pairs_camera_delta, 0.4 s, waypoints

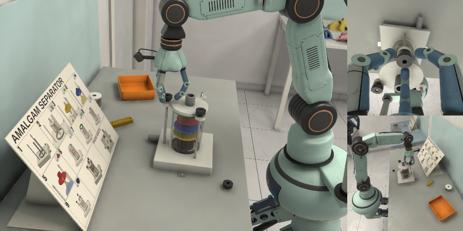R -18 -63 1038, -7 86 50, 49 -41 77, 39, tips 0 -28 147, 24 14 147, -24 14 147. Base. Camera 685, 7 -86 -51

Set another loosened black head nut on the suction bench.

position x=+0 y=+0 z=+0 rotation rx=-2.9 ry=+34.0 rz=+20.0 grip=-10 thumb thumb_x=+0 thumb_y=+6 thumb_z=+0 index index_x=-5 index_y=-2 index_z=+0 middle middle_x=+4 middle_y=-2 middle_z=+0 | base forward=+0 left=+0 turn_left=+0.0
